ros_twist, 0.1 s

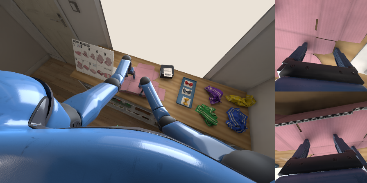R 558 60 19, 33 0 -95, -1 100 0, 80. L 649 237 14, 0 -3 -100, 2 100 -3, 89. Camera 91 15 824, 45 11 -88, 24 -97 0

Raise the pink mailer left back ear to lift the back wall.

right_twist: {linear: {x: 0.000, y: 0.001, z: -0.010}, angular: {x: 0.00, y: 0.00, z: 0.00}}
right_gripper: {position: 0.080}
left_twist: {linear: {x: 0.000, y: 0.000, z: 0.000}, angular: {x: 0.00, y: 0.00, z: 0.00}}
left_gripper: {position: 0.089}
